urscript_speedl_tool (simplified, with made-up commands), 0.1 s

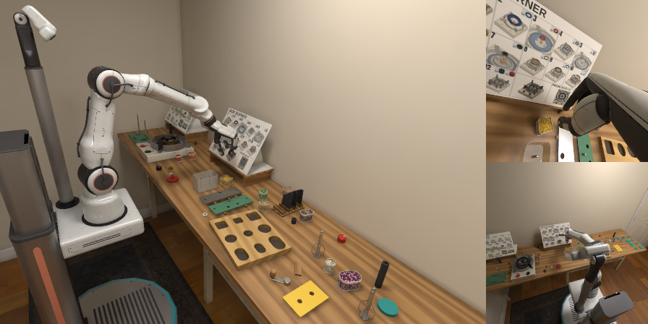R -62 548 1330, 3 100 8, 97 -5 24, 7, tips 21 46 177, 22 87 179, 9 62 105, -14 57 94, -30 56 85. Base. Camera 748, 2 41 91, 100 -5 0

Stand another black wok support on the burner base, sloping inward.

speedl(in_tool([-0.178, 0.156, 0.006, 0.04, -0.03, -0.21]), a=5)
rq_move(243)
set_thumb([0.000, 0.000, 0.000])
set_index([0.000, 0.000, 0.000])
set_middle([0.000, 0.000, 0.000])
set_ring([0.000, 0.000, 0.000])
set_little([0.000, 0.000, 0.000])
set_base([0.000, 0.000, 0.00])
